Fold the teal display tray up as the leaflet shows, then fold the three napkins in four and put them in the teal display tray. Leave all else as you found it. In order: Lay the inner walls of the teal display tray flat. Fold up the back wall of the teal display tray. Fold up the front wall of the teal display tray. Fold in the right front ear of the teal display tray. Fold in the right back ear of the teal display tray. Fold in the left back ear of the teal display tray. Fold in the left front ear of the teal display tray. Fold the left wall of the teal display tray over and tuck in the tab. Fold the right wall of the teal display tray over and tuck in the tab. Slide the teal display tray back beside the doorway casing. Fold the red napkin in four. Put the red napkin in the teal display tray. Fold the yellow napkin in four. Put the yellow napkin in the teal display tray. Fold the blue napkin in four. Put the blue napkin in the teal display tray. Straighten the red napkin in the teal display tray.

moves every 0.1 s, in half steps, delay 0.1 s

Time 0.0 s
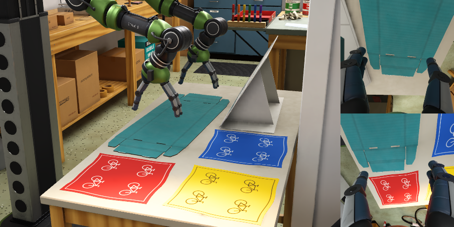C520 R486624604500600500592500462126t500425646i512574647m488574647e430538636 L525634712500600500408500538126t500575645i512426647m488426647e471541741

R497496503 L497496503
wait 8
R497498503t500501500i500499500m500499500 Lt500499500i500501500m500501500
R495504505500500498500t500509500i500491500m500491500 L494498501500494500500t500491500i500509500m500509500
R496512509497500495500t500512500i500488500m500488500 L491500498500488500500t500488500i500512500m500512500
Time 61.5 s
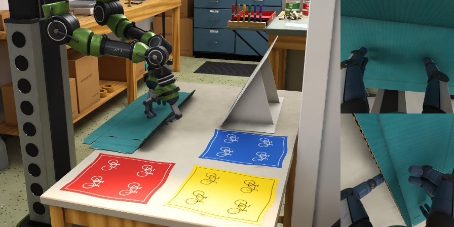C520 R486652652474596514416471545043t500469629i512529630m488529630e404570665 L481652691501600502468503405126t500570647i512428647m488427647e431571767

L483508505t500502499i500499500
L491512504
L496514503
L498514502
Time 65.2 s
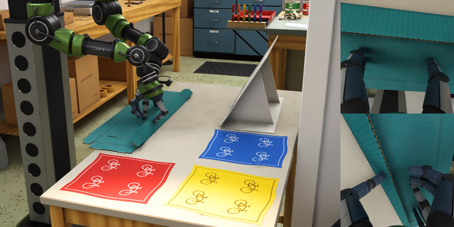C520 R475652656483598510414480547045t500467630i512529630m488529630e387571668 L478655691500600501467501406126t500576646i512425647m488425647e430571768

R492500501 Li500508502m500508502
R502496498504500509500 Lt500497500
R511492494506500509500 Lt500497501
R519492491506502509500t500508498
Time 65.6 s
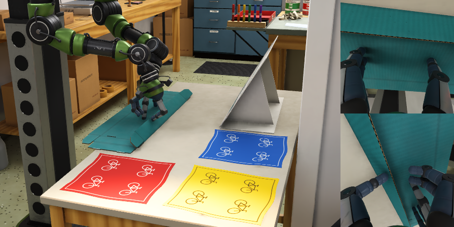C520 R475650656480597511415477547035t500477629i512529630m488529630e389571667 L478655691500600501467501406126t500576645i512426646m488426646e430571768

R526494487505502507500t500503499 Lt500496502i500508503
R528500487503500508500t500500499
R530504486503500508500t500497500 Lm500508503
R528508489t500494501 Lt500495502
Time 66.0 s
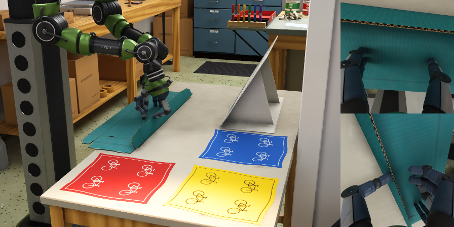C520 R480649654476596513416473547032t500480627i512529630m488529630e396571666 L478655691500600501467501406126t500576645i512426646m488426646e430571768

R526510489t500493502
R521512492t500493502
R515510493t500494502 Li500509504m500508504
R509506496t500495501 Lt500495502
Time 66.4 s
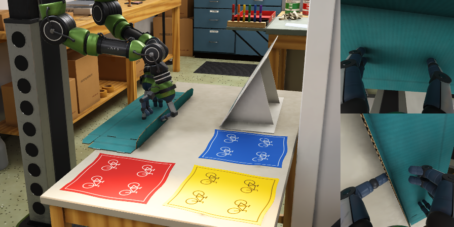C520 R484651653474596514417470546040t500472629i512529630m488529630e402570665 L478655691500600501467501406126t500576645i512425646m488425646e430571768

Rt500497500 Lm500509504
R504502497t500499500
hold
Lt500495503m500509503
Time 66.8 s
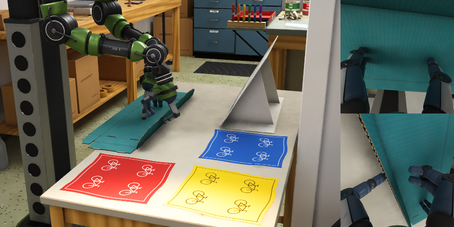C520 R485651653474596514416471546044t500469630i512529630m488529630e402570665 L478655691500600501467501406126t500576645i512426647m488425647e430571768

hold
R502494498500500498500 Li500509503
R502484498 Li500509503
R503468495497500494500 Lt500494502
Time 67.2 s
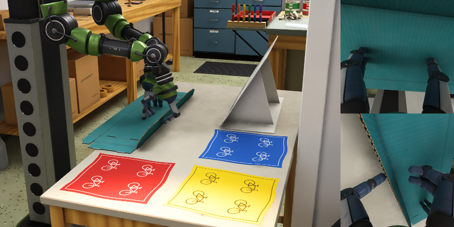C520 R485650653475596514416471546043t500469630i512529630m488529630e402570665 L478655691500600501467501406126t500576646i512426647m488426647e430571768

R503458495495502493500
R493460497494502489500
R478470502494500487500
R463482507491498483500
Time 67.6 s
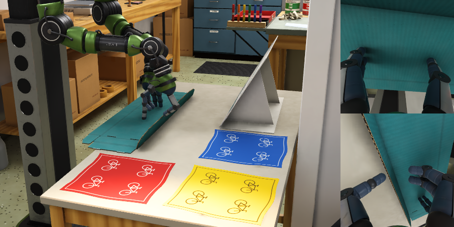C520 R484643652481598511415478548043t500469630i512529630m488529630e396571666 L478655691500600501467501406126t500576645i512426647m488426647e430571768

R453490508491498483500
R451496509489498482500
R451498509491498481500 Lt500494503m500509503
R451500509489498482500 Lm500509502
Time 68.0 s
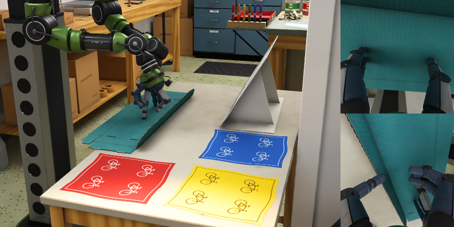C520 R477642653490599505413489548043t500469630i512529630m488529630e385571668 L478655691500600501467501406126t500576645i512426647m488426647e430571768

R449498509491498481500
R449498511491496481500 Lt500493502i500510502
R447500512491496481500
R447504512491496481500
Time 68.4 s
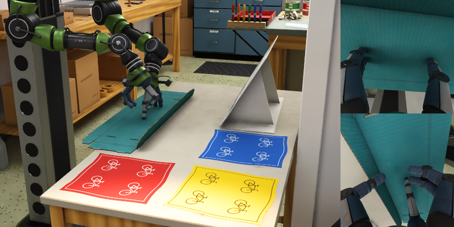C520 R467641655503600499411503546043t500469630i512529630m488529630e366568668 L478655691501600501467501406126t500576645i512426646m488426646e430571768

R448508513491498483500 Lt500493503
R448512515491496485500
R450516517493496485500 Li500509504m500509504
R451520519494496487500
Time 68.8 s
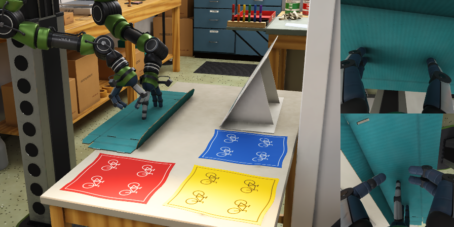C520 R458642658513599493411514544043t500469630i512529630m488529630e354563666 L478655691500600501467501406126t500575645i512426646m488426646e430571768

R451522521494496487500
R449520521494496487500
R449520521494496487500
R449520519494496487500
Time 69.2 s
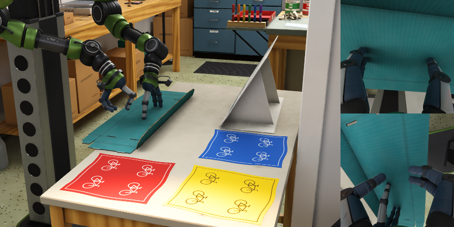C520 R450645661520598490412522542043t500469630i512529630m488529630e348560660 L478655691501600501467501406126t500575645i512426647m488426647e430571768

R451522519493496485500 Lt500493503
R453524519493496485500
R458526518495496485500
R471536509495498485500
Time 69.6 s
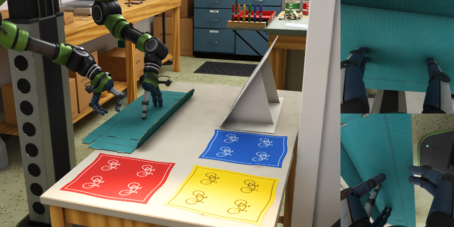C520 R440649665530595486413533538043t500469630i512529630m488529630e348556640 L478655691501600501467501406126t500575646i512426647m488426647e430571768

R487548504495498485500 Li500508503
R498556500494500487500
R504556499494500487500
R515540493493500485500
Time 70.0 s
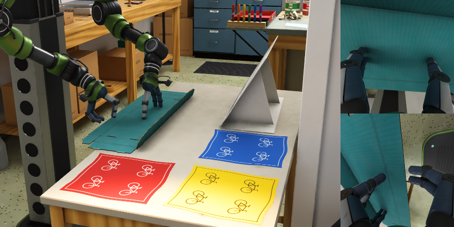C520 R439658665538591483417542536043t500469630i512529630m488529630e359558632 L478655691501600501467501406126t500575646i512426647m488426647e430571768

R528524489493500483500
R532508488493500485500
R528502489494500489500
R517500493 Lt500494503
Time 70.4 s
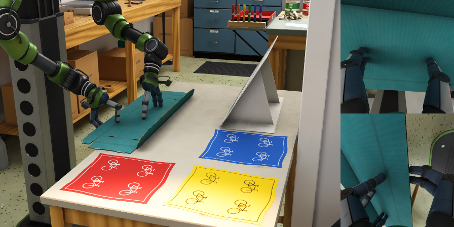C520 R443661664546587480420550535043t500469630i512529630m488529630e361561636 L478655691501600501467501406126t500575646i512426647m488426647e430571768

hold
R504502497
hold
Lt500494502
hold
R504494499
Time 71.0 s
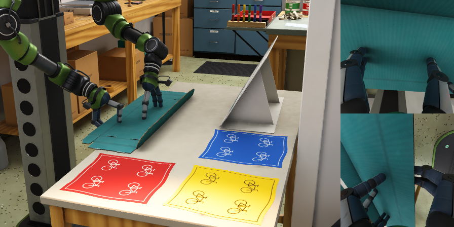C520 R444661663547586479421552534043t500469630i512529630m488529630e361561638 L478655691501600500467501406126t500575646i512426647m488426647e430571768

R504488499
R504484499503500506500
R502484498506500511500 Li500507503
R502484498506500513500
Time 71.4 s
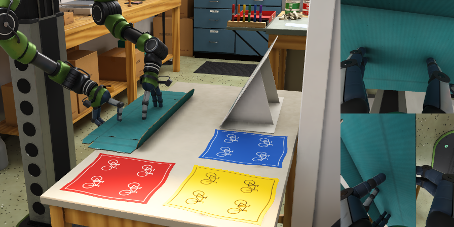C520 R444659663546587480420550534044t500469630i512530630m488530630e359561638 L478655691501600501467501406126t500575646i512426647m488426647e430571768

R504482497506500513500
R504482497504500511500 Lt500494502
R506480497504500511500
R506480499506500513500
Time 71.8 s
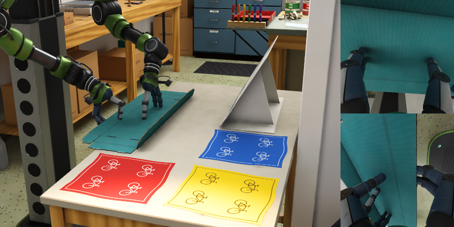C520 R445656663539590483417543536047t500469630i512533632m488533632e352559642 L478655691501600501467501406126t500575645i512426647m488426647e430571768

R510478498507500515500i500496498m500496498
R512476498507500517500i500495497m500495497
R514474498509500517500m500494497 Lm500509503
R518474497509500517500i500493496m500493496
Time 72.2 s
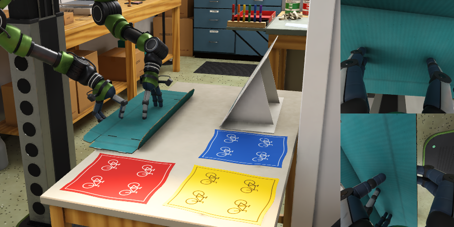C520 R446654662531594486414534537048t500469630i512534633m488534633e348559650 L478654691501600501468501405126t500575645i512426647m488426647e430571768

R520476496508500513500m500492496
R518480499506500509500i500492495m500491495
Ri500491495m500490494 Li500506502
Ri500490495m500489494 Lt500494503
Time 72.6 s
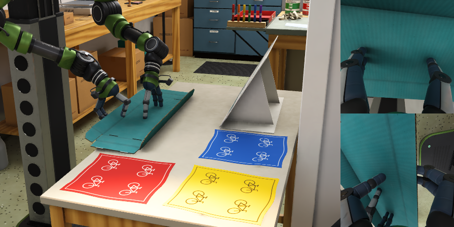C520 R447652661526596488412529538048t500469630i512534632m488534633e346559655 L478654690501600501468501405126t500575645i512427647m488426646e430571768

Ri500490494m500489493
Rm500489493
Rm500488494 Li500505501
Ri500491495m500489494
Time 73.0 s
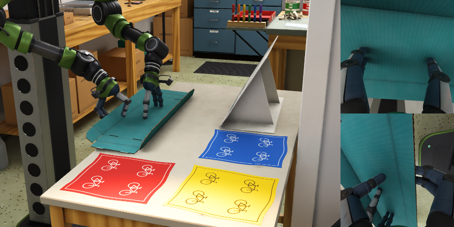C520 R448652661526596488412529538046t500469630i512531630m488532631e346559656 L479654690501600501468501405126t500575646i512427647m488426646e430571768

Rm500489494
Rm500489494 Li500504501
Rm500489494
Ri500492496 Li500503501
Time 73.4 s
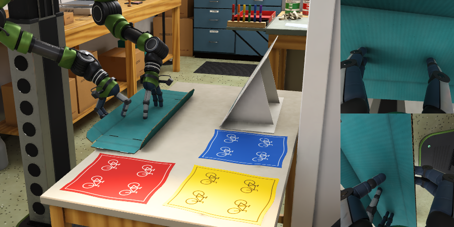C520 R448652661526596489412529538044t500469630i512530630m488531630e346559656 L479654690501600501468501405126t500575646i512428647m488426646e430571768

Ri500492496m500489494
Li500502501
R510490500503500504500
R517488493503500506500 L496534509
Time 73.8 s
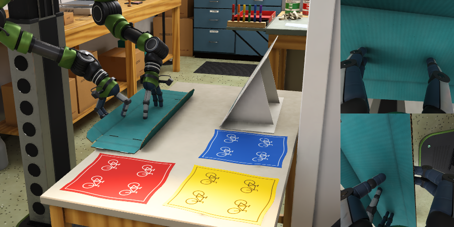C520 R448652661526596489412528538044t500469630i512529630m488530630e346559656 L479654690501600501468501405126t500575646i512427647m488426646e430571768

R524486488i500493497m500489495 Li500502501
R525484489503502508500 Li500501501
R525482493503502508500
R526482495503500508500
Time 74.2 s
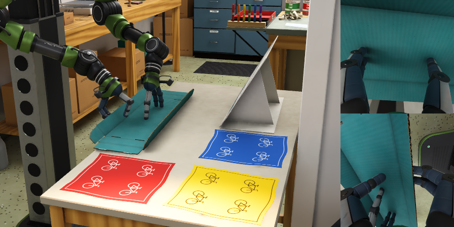C520 R450651659524597490411526538044t500469630i512529630m488531631e347560660 L479654690501600501470501405126t500576645i512428647m488427647e430571768

R528484497503500508500
R530488497503500508500m500488494 Li500500501
R530492497503500508500 Li500499500
R530494497m500487494
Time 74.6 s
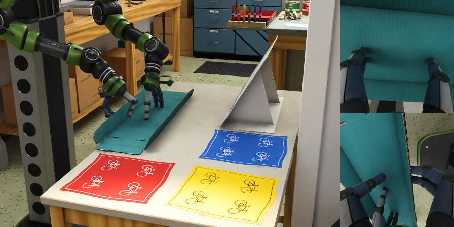C520 R453650658520597491410522538044t500469630i512529630m488531631e349561664 L479655690502600501470501405126t500576645i512427648m488427647e430571768

R528498497505500505500i500494498 Lm500507503
R528500497505502507500 Lt500493503
R524502498i500496499
R520502498 Li500499499
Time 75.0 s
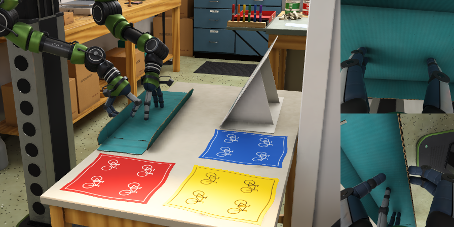C520 R456650657517598493410518539043t500469630i512527629m488530629e352563666 L479655690502600501469501405126t500576645i512427647m488427647e430571767

Ri500497500 Lt500492502m500506502
Ri500498500m500488496 Lt500492503
Ri500498501 Li500499499
Ri500499501 Lt500492503m500506502
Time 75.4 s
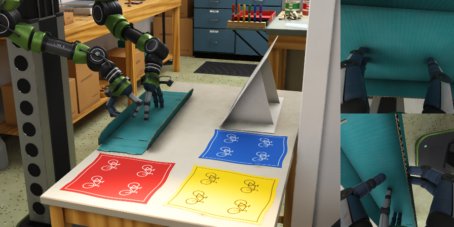C520 R457650657516599493410517539043t500469630i512528630m488530629e354563667 L479655690502600501469501405126t500576645i512426646m488427647e431571767

Rm500488497 L490530514m500505502
Ri500500501 L492532512506504501500i500499500
R513502502500498500500 Lt500492503
R515502505500496500500i500500501 L494534511508504501500
R519504505i500500501
R525506502502498502500i500501501m500487498
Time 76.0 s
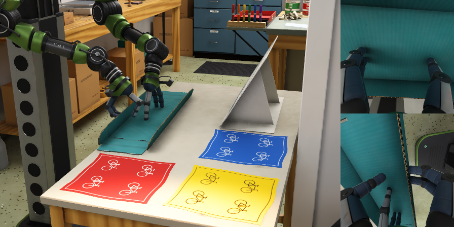C520 R457650657516599493409517537043t500469630i512528630m488530630e354564667 L479655689502600501469501405126t500575645i512426646m488426647e431571767

R528508499503500504500 L494534513
R532510498503502506500
R532514496i500500499 Lt500492504
R532516496
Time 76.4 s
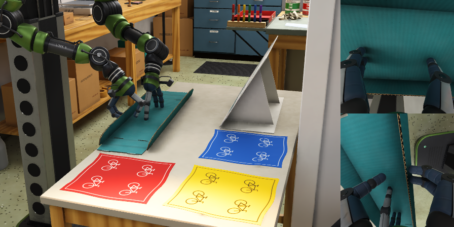C520 R459651657513599494408514536044t500469630i512530631m488531630e358565668 L479655689502600501469501405126t500575645i512425646m488426647e431571767

R530516497
R528516497m500486498 Li500501501
hold
R518510499
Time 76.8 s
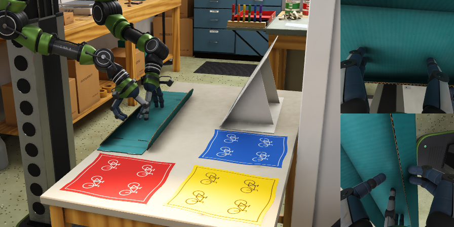C520 R462652656513599495408514536044t500469630i512529630m488531630e360566668 L479655689502600500469501405126t500575646i512425646m488426647e431571767

hold
Rm500485498 Lm500505502
Ri500501500 Lt500492503
Li500501500
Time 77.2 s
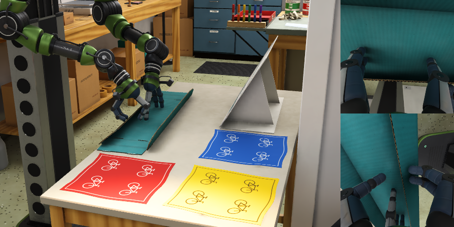C520 R462653656512599495408513536044t500469630i512530630m488531630e361566668 L479655689502600500469501405126t500575646i512426647m488426647e431571767

hold
R518510497
R522512496500502498500
R524514496
R523514494m500484499
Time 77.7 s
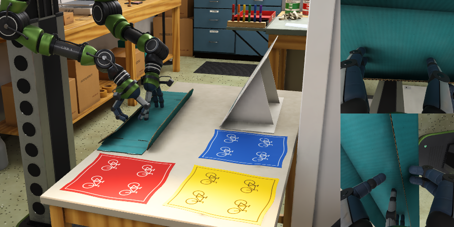C520 R463653656512599495408513536046t500469630i512531630m488532630e361566669 L479655689502600500469501405126t500575646i512426646m488426647e431571767

R521516494i500498501m500483499 Lm500505501
Rm500482499
R516510497m500481499 Li500502500
R512504500i500496501m500480499 Lt500491503m500505502
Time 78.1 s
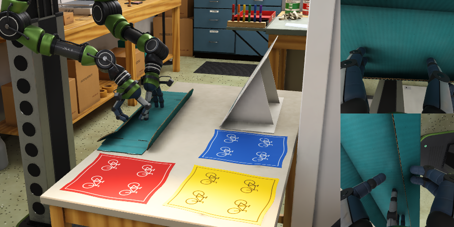C520 R463653656512599496407513535047t500469630i512532630m488533630e362567669 L479655689502600500469501405126t500575646i512426646m488426646e431571767

R506498501498504498500i500496500 Li500502501
R499494504500504500500i500496500m500480498
R493492505500504502500 Lt500491503
R483492507501502504500i500501500m500482496
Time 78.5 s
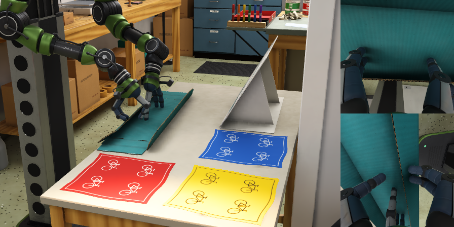C520 R462652657512599496407513536042t500469630i512529631m488528632e360566668 L479655689502600500469501405126t500575645i512426646m488426646e431571767

R477496506501502506500m500487496
R471500507501502506500m500492496
R469508508501502506500m500496497 L494528513m500505503
R469514508501500508500m500499498 L494520513t500490504
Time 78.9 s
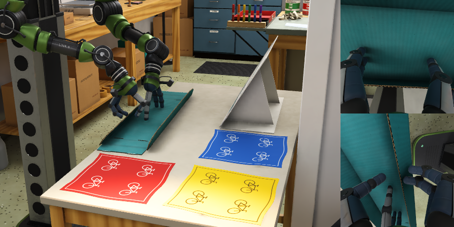C520 R458650658510599496407510537038t500469630i512530631m488518629e357565668 L479655690502600501469501405126t500576645i512426647m488426646e431571767

R471520507503500508500m500502500 L494512513506504501500
R475520507503500508500m500505501 L494504513502502502500m500504502
R481516506m500506502 L496498513498502502500t500489505m500503501
R487510506m500507502 L496492511m500502500
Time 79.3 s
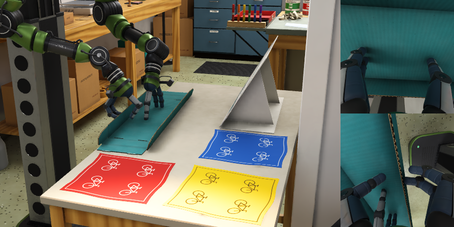C520 R454653659506600498407506537040t500469630i512530631m488521628e355564668 L479654690501600501469501405126t500574646i512427647m488429648e430571768

Rm500507502 L497492507498502502500i500499500m500500499
L497494505t500497501
Lt500501500m500496499
Rm500502500 Lt500507498m500496499
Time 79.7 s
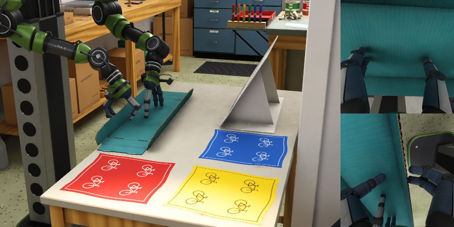C520 R453653659505600498407506537043t500469630i512530631m488528631e354564667 L479653691500600500468500405121t500566649i512426647m488430648e429571769

Lt500508497
Lt500506497
hold
hold
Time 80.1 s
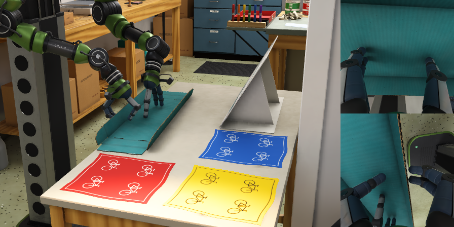C520 R453653659505600498407505537044t500469630i512530631m488530631e354564667 L479653691500600500468500405126t500574647i512426647m488426647e429571769

R496500503 L500502500
hold
hold
hold
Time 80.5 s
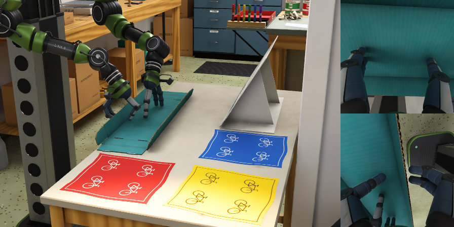C520 R452653659505600498407505537044t500469630i512530631m488530631e354564667 L479653691500600500468500405126t500575646i512426647m488426647e430571768

R492500501500500502500
R484502503501500504500
R472504503503500506500
R462506505503500506500
R462506503503500506500
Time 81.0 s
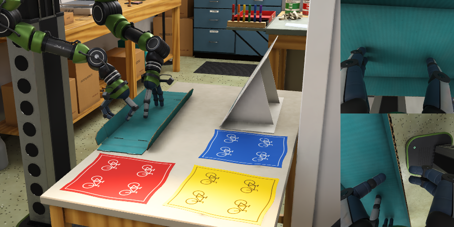C520 R449654660502600499407502537044t500469630i512530631m488530631e352563668 L479653691500600500468500405126t500575646i512426647m488426647e430571768

R470506503501500506500
R478504502
R487502504
R489500504
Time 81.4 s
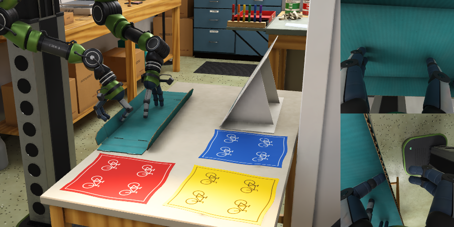C520 R444655660500600500407500537044t500469630i512530631m488530631e350562668 L479653691500600500468500405126t500575646i512426647m488426647e430571768

R489498504
R485498505
R485500505
R485500505
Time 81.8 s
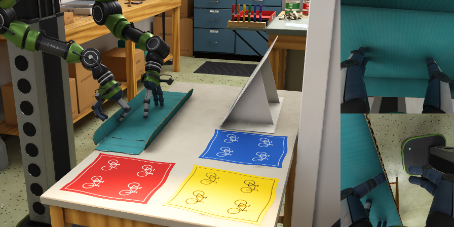C520 R442655661500600500407500537044t500469630i512530631m488530631e349561667 L479653691500600500468500405126t500575646i512426647m488426647e430571768

R485500505
R485500505
R485500507
R489500504
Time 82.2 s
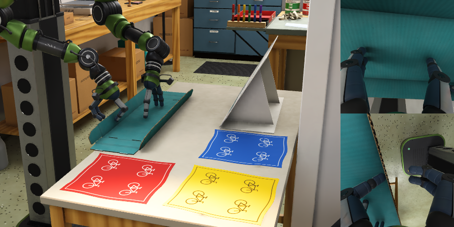C520 R440655661500600500407500537044t500469630i512530631m488530631e347560666 L479653691500600500468500405126t500575646i512426647m488426647e430571768

R491500504
hold
hold
hold
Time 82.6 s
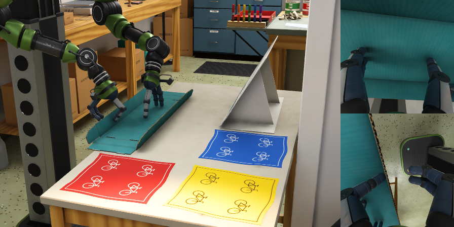C520 R439655662500600500407500537044t500469630i512530631m488530631e346560666 L479653691500600500468500405126t500575646i512426647m488426647e430571768

R500492500500504498500t500496502i500504502m500504502
R502482500500506498500t500486514i500512513m500512513
R506470497499510496500t500479516i500515514m500515514
R507460495497514496500t500478512i500525512m500525512
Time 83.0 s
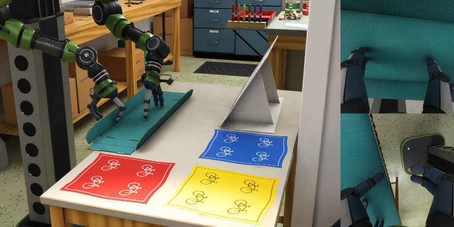C520 R439653661500600500408500539061t500460638i512538639m488538639e345559665 L479653691500600500468500405126t500575646i512426647m488426647e430571768

R509452492497518494500t500479504i500522505m500522505
R511448494497518494500t500476501i500522503m500522503
R509456494497516494500i500513501
R506468497497512496500i500511499m500511499
